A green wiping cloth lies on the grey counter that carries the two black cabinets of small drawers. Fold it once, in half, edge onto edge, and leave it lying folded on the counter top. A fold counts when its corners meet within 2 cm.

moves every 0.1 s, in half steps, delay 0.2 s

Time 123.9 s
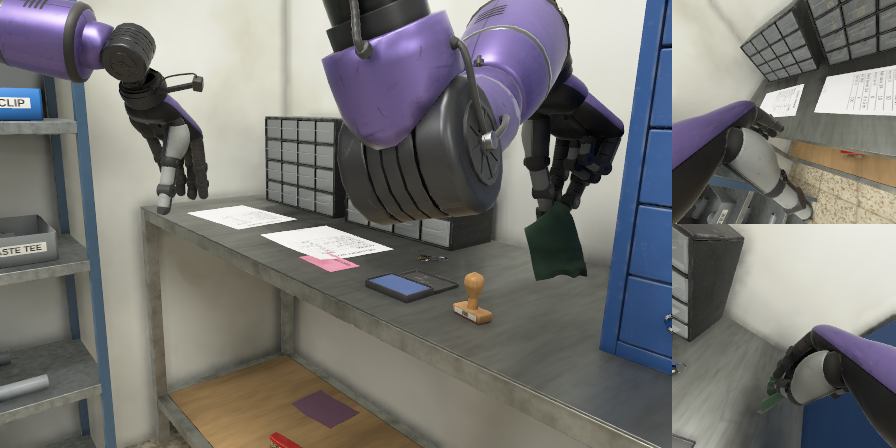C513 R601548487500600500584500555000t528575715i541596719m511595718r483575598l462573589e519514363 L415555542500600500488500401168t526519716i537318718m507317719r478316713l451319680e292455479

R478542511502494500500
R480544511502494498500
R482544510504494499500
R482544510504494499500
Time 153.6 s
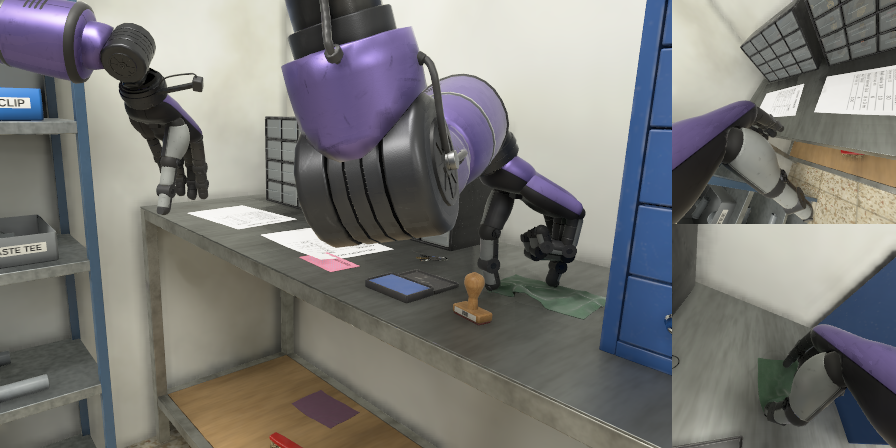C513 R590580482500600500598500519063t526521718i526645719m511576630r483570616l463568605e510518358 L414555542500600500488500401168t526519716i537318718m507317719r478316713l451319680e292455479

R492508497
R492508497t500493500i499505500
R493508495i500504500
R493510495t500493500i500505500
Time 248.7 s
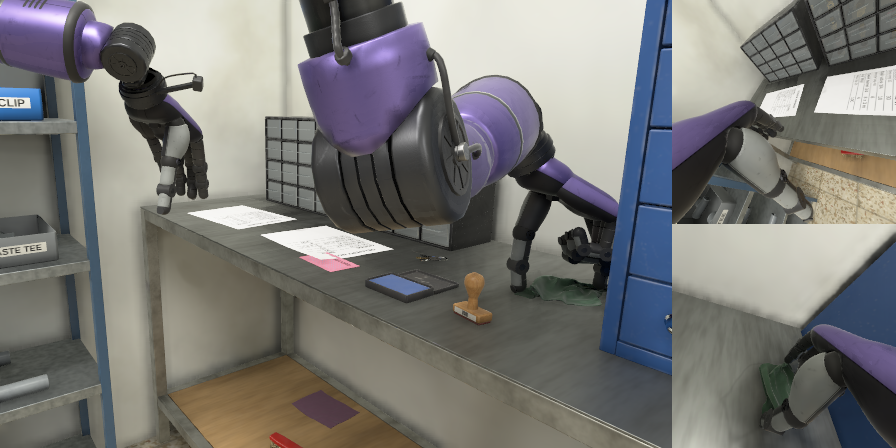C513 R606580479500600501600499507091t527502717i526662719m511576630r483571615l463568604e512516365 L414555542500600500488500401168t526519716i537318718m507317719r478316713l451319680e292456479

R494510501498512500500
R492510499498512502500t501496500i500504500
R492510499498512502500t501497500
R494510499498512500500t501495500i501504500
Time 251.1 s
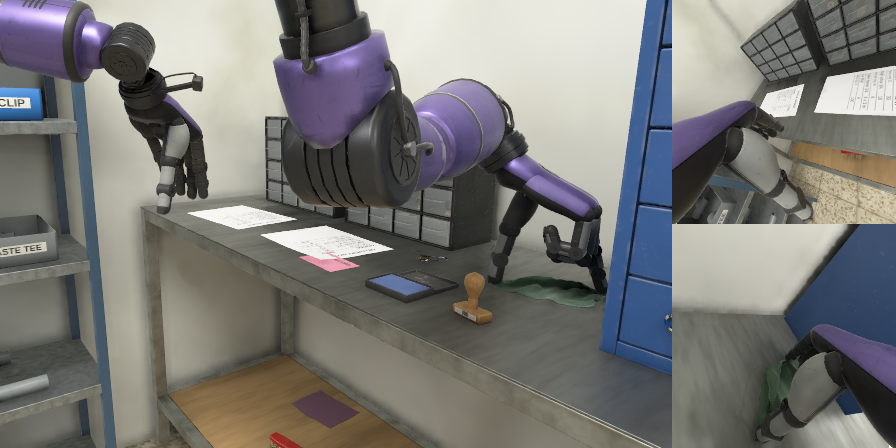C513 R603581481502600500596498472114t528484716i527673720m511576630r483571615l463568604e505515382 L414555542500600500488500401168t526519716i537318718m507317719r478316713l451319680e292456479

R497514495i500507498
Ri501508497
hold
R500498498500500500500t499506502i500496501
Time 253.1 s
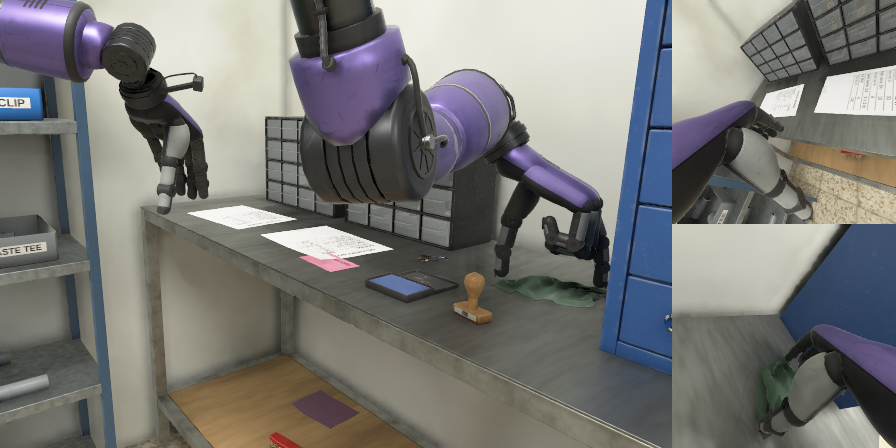C513 R602577481500600500594500466100t526496718i526669719m511576630r483570616l463568604e510513383 L415555542500600500488500401168t526519716i537318718m507317719r478316713l451319680e292456479

R500490498498512500500t500502500i500497500m500500501r500501500l501500500
R500494498498512500500t500498499i500499500r500501500l501500500
R502494498500512502500t500502499i500495500
R500494498500512502500t500503500
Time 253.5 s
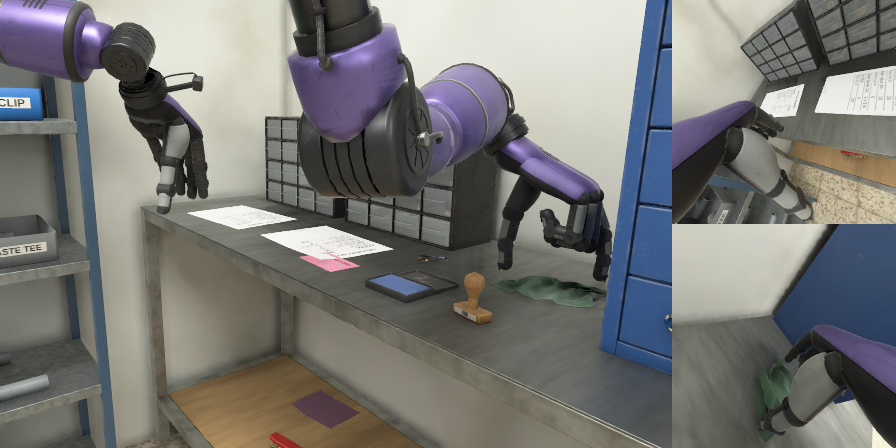C513 R603573481502600500590499457093t526500718i526663720m511577630r483571615l463568604e509512388 L414555542500600500488500401168t526519716i537318718m507317719r478316713l451319680e292456479

R502490500500512500500t500506500i500495500
R500492498500512500500t500506500i500496500
R500494498500510500500i500495500
R502494498500510500500t500505500
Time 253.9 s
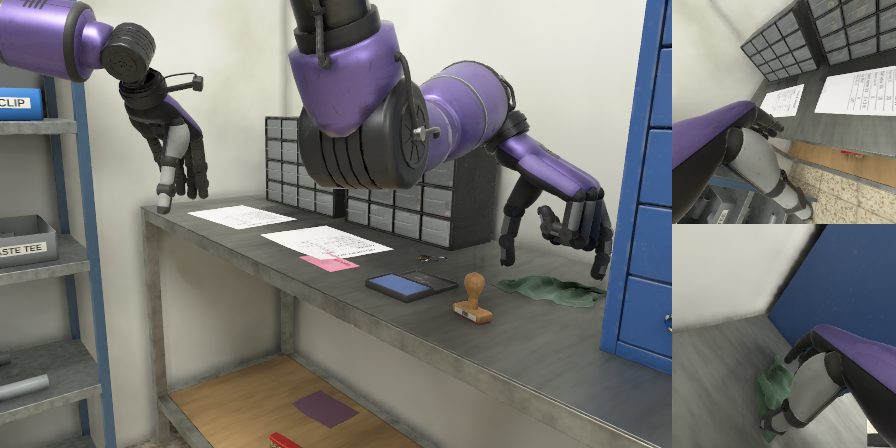C513 R603572482501600500586499449086t526504718i526657719m511576630r483571615l463568604e509510392 L414555542500600500488500401168t526519716i537318718m507317719r478316713l451319680e292456479

R502492498500512500500t500504500i500496500m500500499l500500499
R503492496500512502500t500501500i500499500m500499500l500501500
R502492498500512502500t500505500i500495500m500500501l501500500
R502492498500512500500t500505500i500495500m500500501l501500500
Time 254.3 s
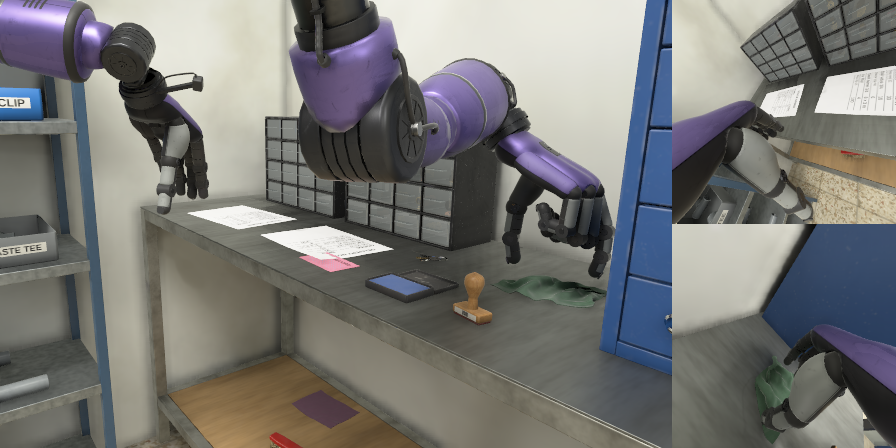C513 R604571482501600501582500442079t526510718i526653719m511576630r483571615l463568604e509509395 L414555542500600500488500401168t526519716i537318718m507317719r478316713l451319680e292456479

R502494498498512500500t500505500i500495500
R502494498498510500500t500505500i500496500
R504492501500510500500t500505500i500495500
R504494499500512502500t500504500i500495500
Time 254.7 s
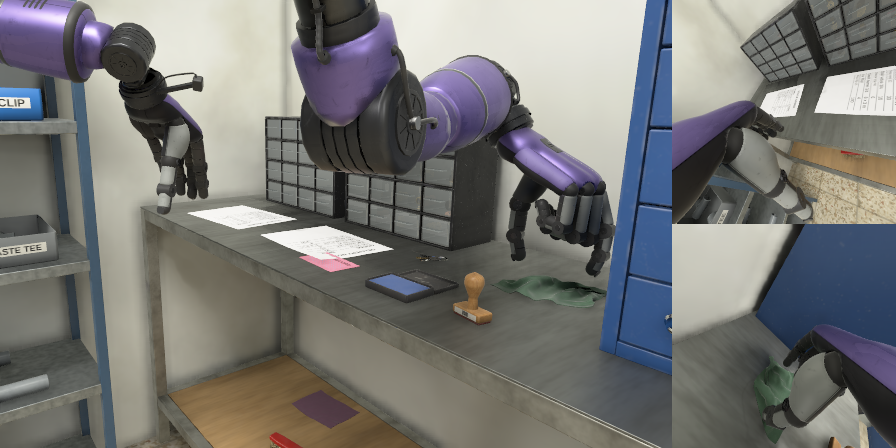C513 R604570481500600501576500435071t526514718i526647719m511576630r482571615l463568604e509507399 L414555542500600500488500401168t526519716i537318718m507317719r478316713l451319680e292456479

R503496496500512502500t500504500i500495500
R504494499500512500500t500504500i500496500
R504496499500512500500t500504500i500495500
R504496499500510500500t500504500
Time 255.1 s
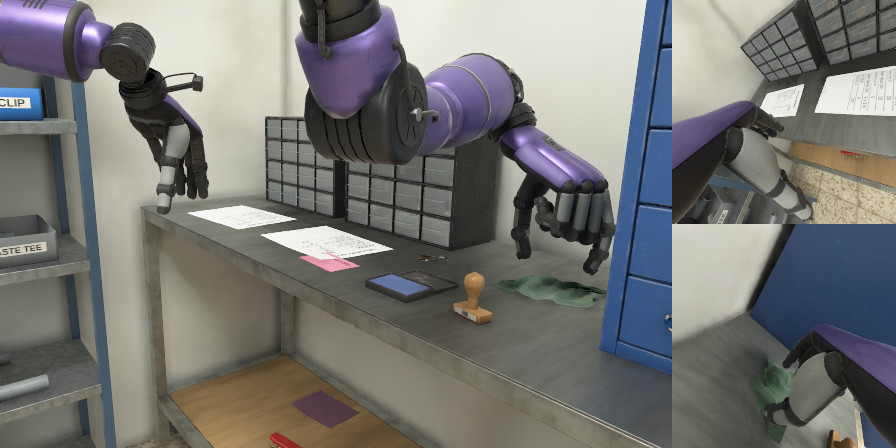C513 R605569482499600501569501428062t526520718i527641719m511576630r482571615l463568604e510504405 L414555542500600500488500401168t526519716i537318718m507317719r478316713l451319680e292456479

R506496499500506500500t500504500i500495500
R505500497t500504500
R505502497t500504500i500495500
R503502496t500504500
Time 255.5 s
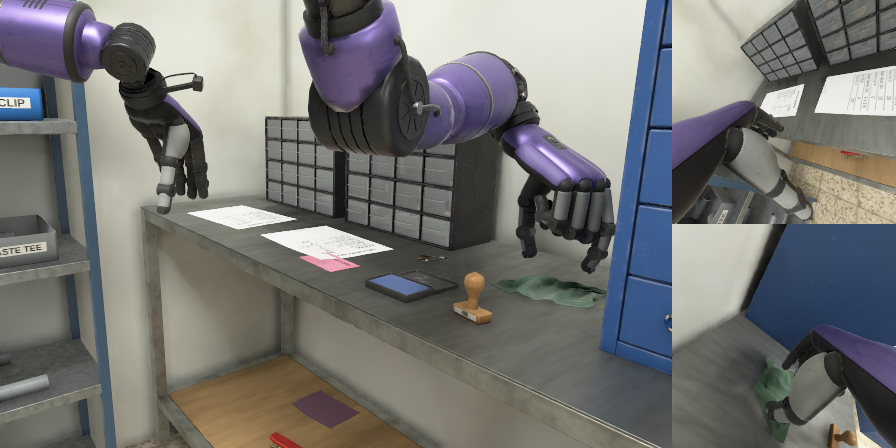C513 R606569482499600500565501424054t527525718i527635719m511576630r482571615l463568604e511502407 L414555542500600500488500401168t526519716i537318718m507317719r478316713l451319680e292456479

R500500498t500504500
R498500498t500504500i500498500
R498500498t500504500
Rt500503500i500496500m500500498r500500499l500500499
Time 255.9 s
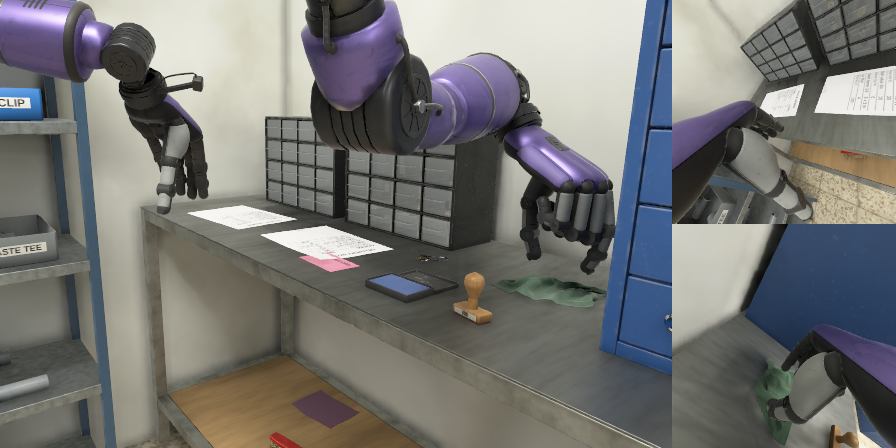C513 R607569482499600500565501424047t527530718i527631719m511576630r482571615l463568604e511502407 L414555542500600500488500401168t526519716i537318718m507317719r478316713l451319680e292456479

Rt500501500i500499500m500500499r500499500l500500501
Rt500501500l500500501
Rm500500501
hold
Rl501500500
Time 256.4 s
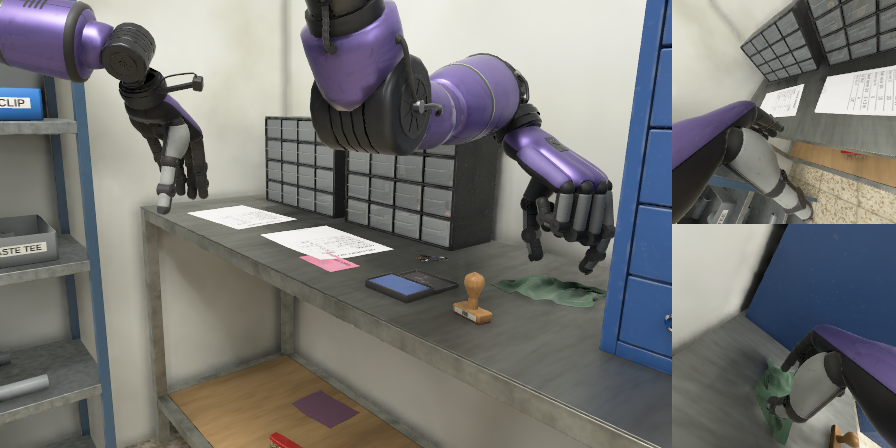C513 R607570482499600501565501424042t527534718i527629720m511576630r483570616l462568605e511502407 L414555542500600500488500401168t526519716i537318718m507317719r478316713l451319680e292456479

hold
Rt500501500
R501506496500502500500
R501514496
R501518496
R498516498
R499516496502500500500
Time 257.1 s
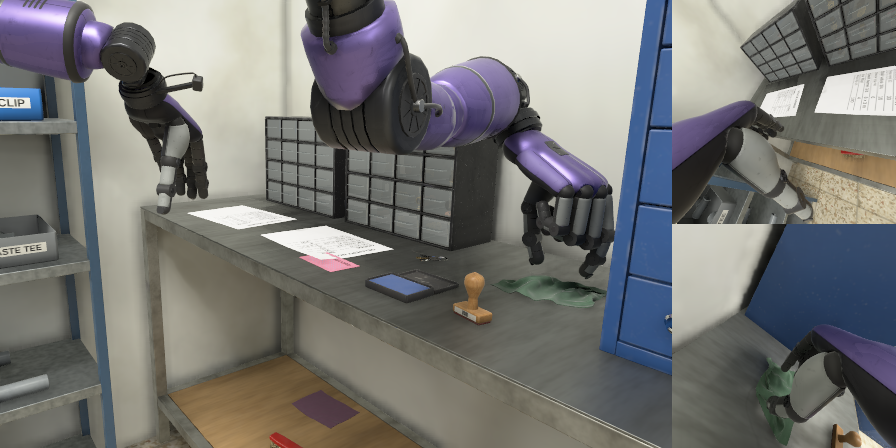C513 R607572482499600500564501423042t527535718i527629720m511576630r483570616l463568605e511502408 L414555542500600500488500401168t526519716i537318718m507317719r478316713l451319680e292456479

R499518496502502500500
R501518496
R501516496
R501514496
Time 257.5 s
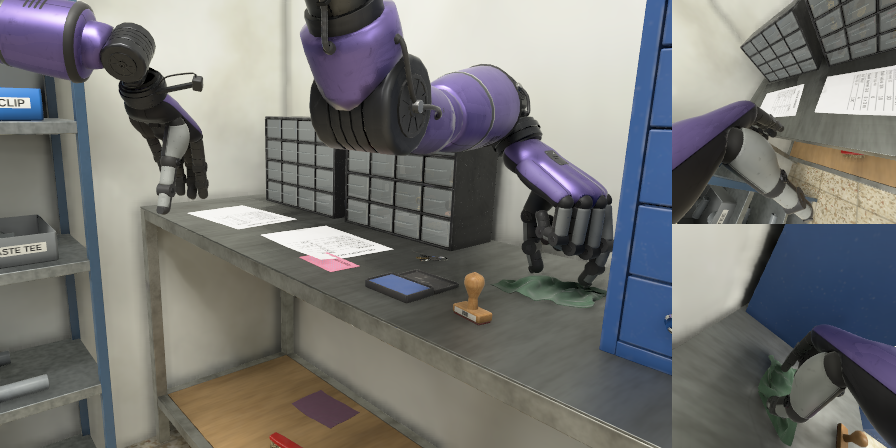C513 R607576482499600501563501423042t527535718i527630720m511576630r483570616l463568605e511502408 L414555542500600500488500401168t526519716i537318718m507317719r478316713l451319680e292456479

R499510496
R498504498
hold
hold
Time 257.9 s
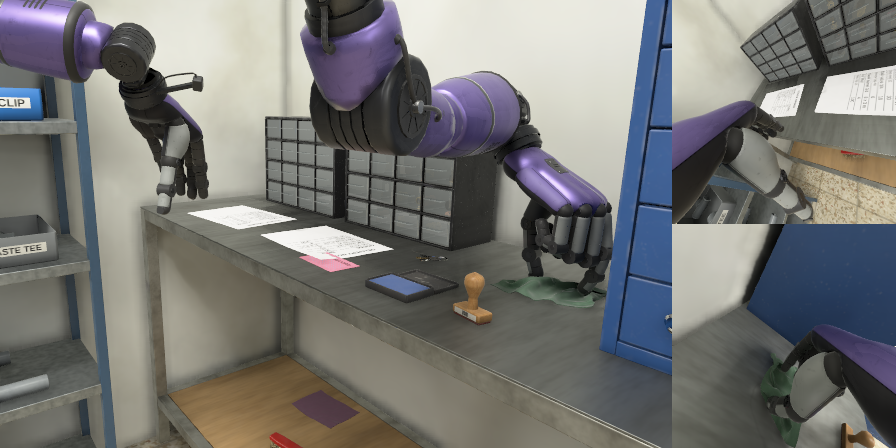C513 R607579481499600501563501423042t527535718i527630720m511576630r483570616l463568605e511502407 L414555542500600500488500401168t526519716i537318718m507317719r478316713l451319680e292456479

hold
R499500496
R501506496
R500510498
R498508498
R498508498
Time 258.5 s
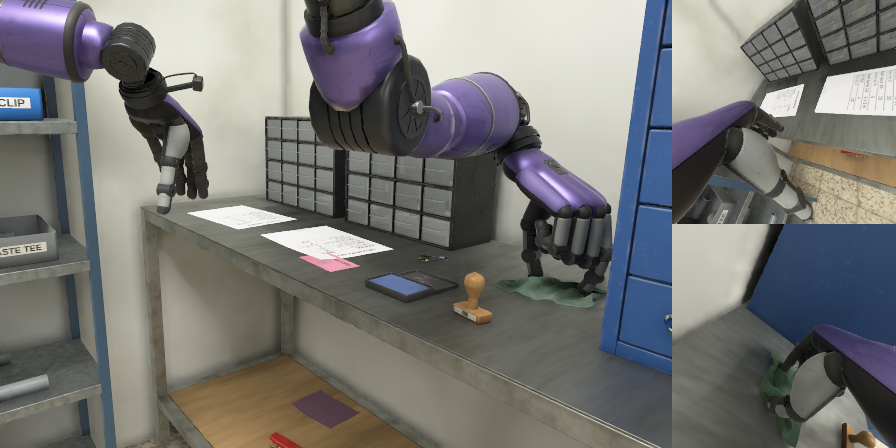C513 R607580481499600501563501423042t527535718i527629719m511576630r483570616l463568605e511502407 L414555542500600500488500401168t526519716i537318718m507317719r478316713l451319680e292456479

Ri499500500
hold
R498508498
Rt500497500i500503500
R496510499t500499500i500501500
R496508501502502500500t500494500i500506501
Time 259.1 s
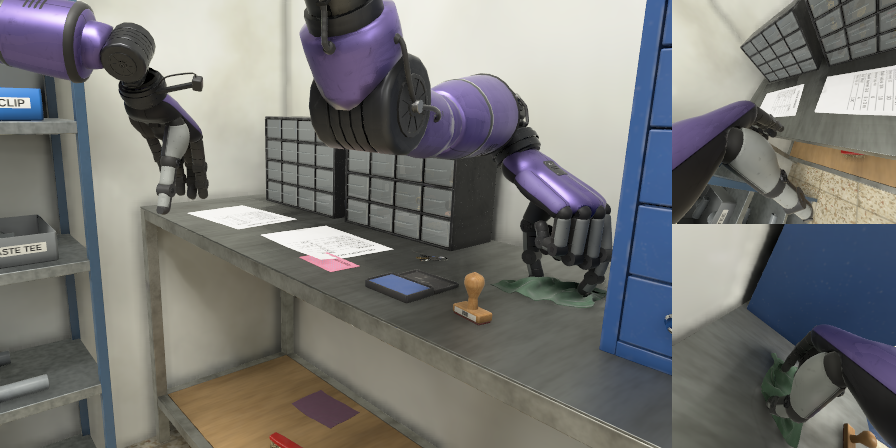C513 R608580481500600500563500423041t526535718i526629719m511576630r483570616l463568605e511502408 L414555542500600500488500401168t526519716i537318718m507317719r478316713l451319680e292456479

R496508501t500497500i500502501
R496510501t500492500i500508501
R498510502t500498500i500503500
R498508502501502504500t500491500i501510500
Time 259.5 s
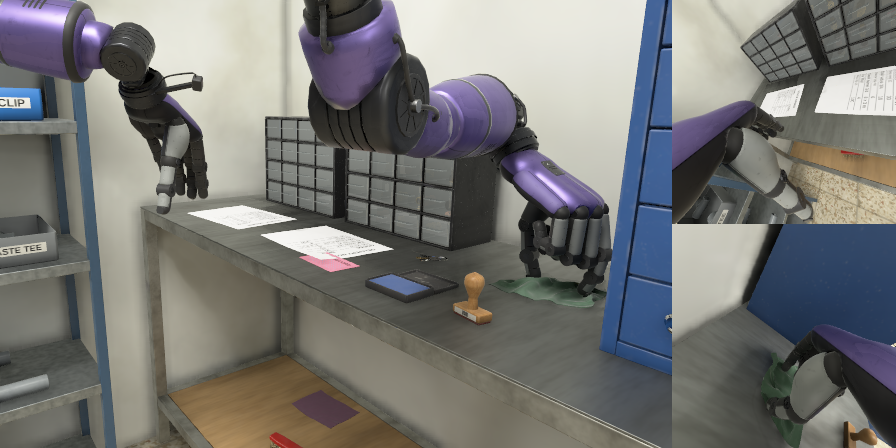C513 R607580482501600500563500422047t526531717i526632720m511576630r483570616l463568605e511502408 L414555542500600500488500401168t526519716i537318718m507317719r478316713l451319680e292456479

R498508500t500497500i501505500
R498506500t500491500i501511500
R496506499t500498500i500508500
R496508499502500500500t500495500i500512500
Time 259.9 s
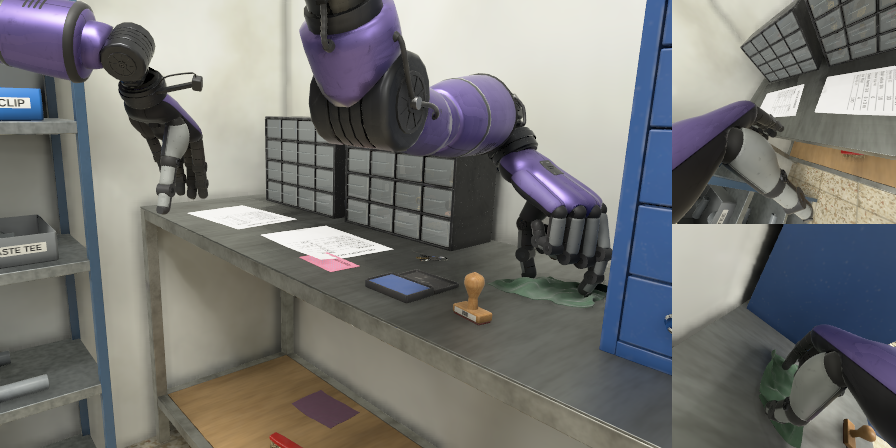C513 R607580483500600500562500421056t526524717i526637719m511576630r483570616l463568605e511501410 L414555542500600500488500401168t526519716i537318718m507317719r478316713l451319680e292456479

R498508500
R498508500t500494500i500509500
R496508499t501493500i500506500
R496508499500502502500t501493500i500506500
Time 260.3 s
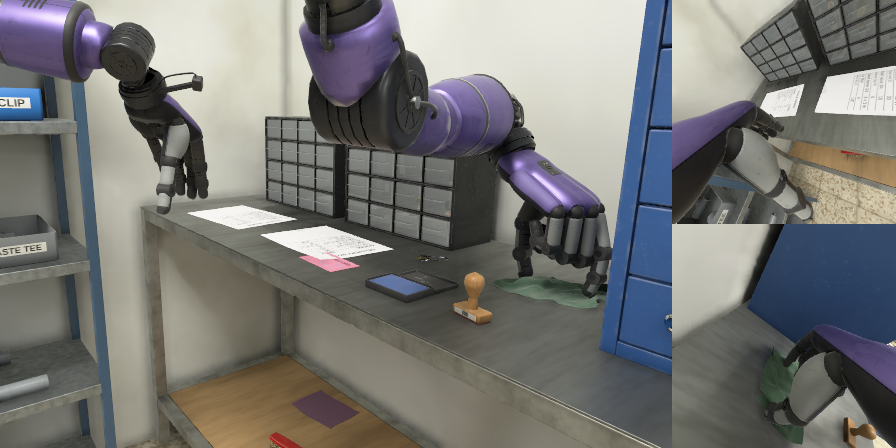C513 R606580484501600501562500421066t526520717i526648719m511576630r483570616l463568605e511501410 L414555542500600500488500401168t526519716i537318718m507317719r478316713l451319680e292456479

R496510499t501493500i500506500
R496508499i500504500
R496508499t500495500i500504500
R496508501
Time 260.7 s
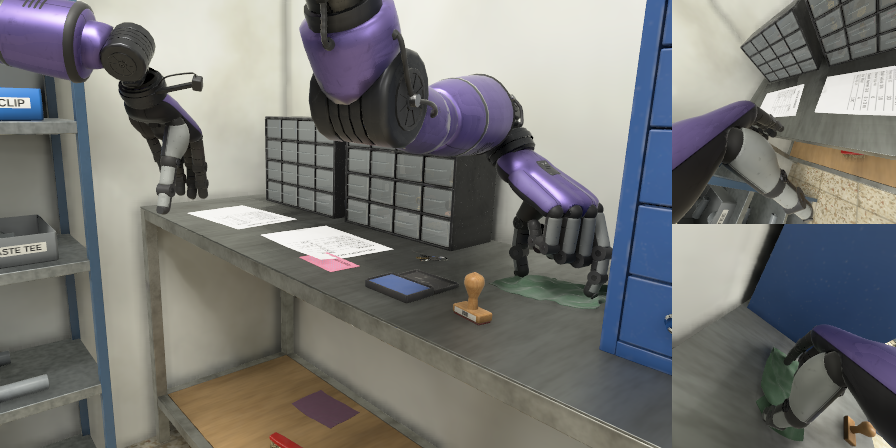C513 R606580485500600500561500421076t526513717i526653719m511576630r483570616l463568605e511500411 L414555542500600500488500401168t526519716i537318718m507317719r478316713l451319680e292456479

hold
R496508499t500505501i500496501m500500499r500501499l500500499
Rt500511501i500490501m500500495r500501496l500501496
Rt501516500i501484500m500499494r500500495l501501495
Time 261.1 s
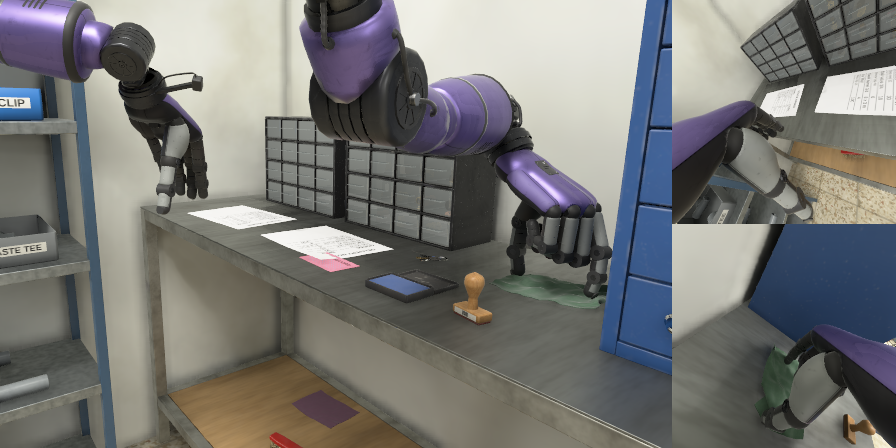C513 R606580485500600500561500421081t526509717i526657719m511576630r483570616l463568605e511499412 L414555542500600500488500401168t526519716i537318718m507317719r478316713l451319680e292456479

Rt501518499i501481500m500500494r500500495l502501496
Rt501514499i501485499m500500494r500500495l501501496
Rt500509500i501490500m500500494r500501495l501501496
Rm500500495r500501495l500501496
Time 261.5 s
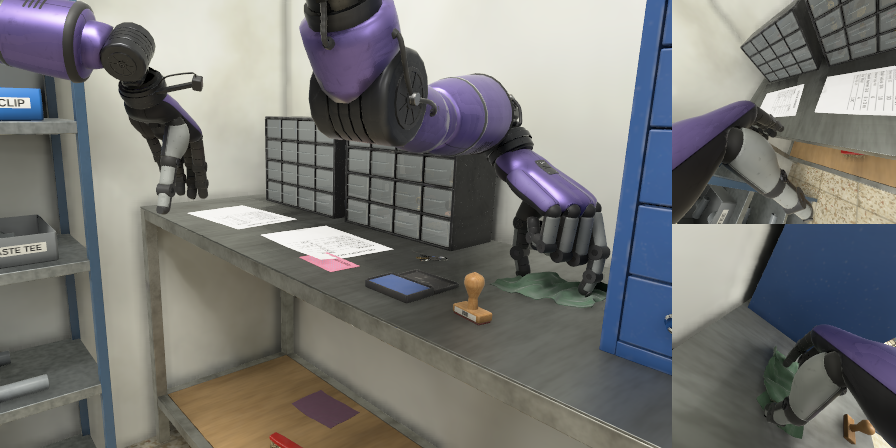C513 R606580485500600500561500421056t527526717i526642719m511576623r483570610l463570599e511499412 L414555542500600500488500401168t526519716i537318718m507317719r478316713l451319680e292456479

Rt500504500i500494500m500500495r500501495l500501496
Rt500505500i500493500m500500495r499501495l500501496
Rm500501495r499501496l500501496
Rt500504500i500494500m500502497r499502497l500501497
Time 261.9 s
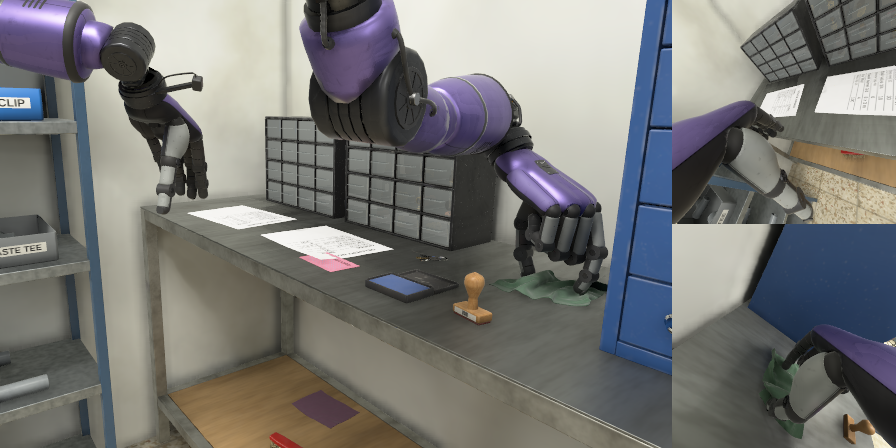C513 R606580485500600500561500421048t527532717i527636719m511576616r483571604l462571594e511499412 L414555542500600500488500401168t526519716i537318718m507317719r478316713l451319680e292456479

Rt500504500i500495500
R496508499t500499500i500499500m500500503r500501502l501499502
R494506501t500497500m500499510r500499503l501499503
R494506501t500486500i500510500m500499516r500498510l501498508
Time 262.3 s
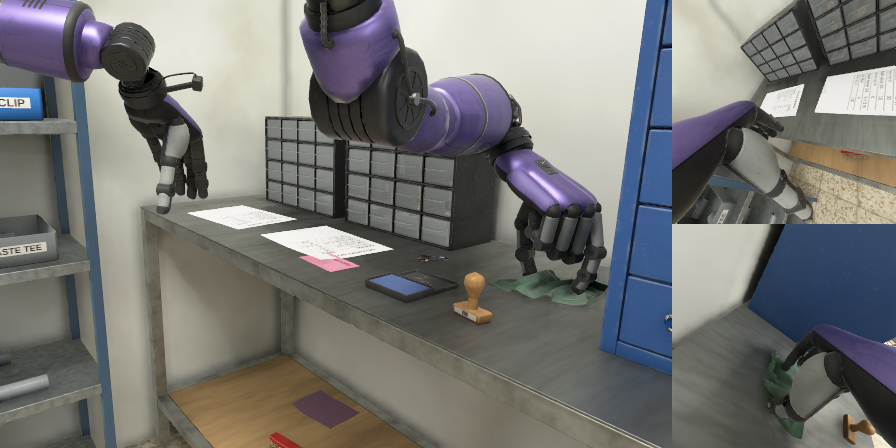C513 R606580485501600500561500421043t526536717i526632719m511578611r482573600l462573590e511499412 L414555542500600500488500401168t526519716i537318718m507317719r478316713l451319680e292456479

R494506501t500495500i500501500m500499513l500498506
R494504501t500489500i500508500m500500508
R494504499t500496500i500503500r500500504l500500503
R494504501t500487500i500511500r500500504l501500503
